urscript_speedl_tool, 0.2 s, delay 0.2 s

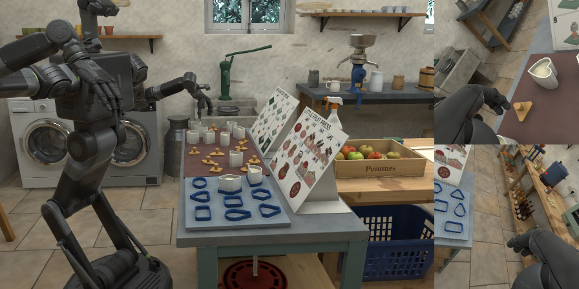R -310 224 973, 0 100 0, 90 0 -44, 96, tips 15 -12 123, 21 106 124, 4 106 125, -13 107 122, -28 104 102. L -67 469 1922, 1 100 -1, -58 0 -82, 70, tips 15 -4 124, 24 -89 125, 7 -89 126, -10 -40 66, -22 -39 59. Base. Camera 587, 0 32 95, 100 0 0

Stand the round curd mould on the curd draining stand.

speedl(in_tool([-0.002, 0.000, 0.001, 0.00, 0.00, 0.00]), a=5) # right
rq_move(0) # right
set_thumb([0.000, 0.000, 0.000]) # right
set_index([0.000, 0.000, 0.000]) # right
set_middle([0.000, 0.000, 0.000]) # right
set_ring([0.000, 0.000, 0.000]) # right
set_little([0.000, 0.000, 0.000]) # right
speedl(in_tool([-0.103, -0.010, 0.037, -0.02, 0.03, -0.12]), a=5) # left
rq_move(68) # left
set_thumb([0.000, 0.000, 0.000]) # left
set_index([0.000, 0.000, 0.000]) # left
set_middle([0.000, 0.000, 0.000]) # left
set_ring([0.000, 0.000, 0.000]) # left
set_little([0.000, 0.000, 0.000]) # left
set_base([0.000, 0.000, 0.00])
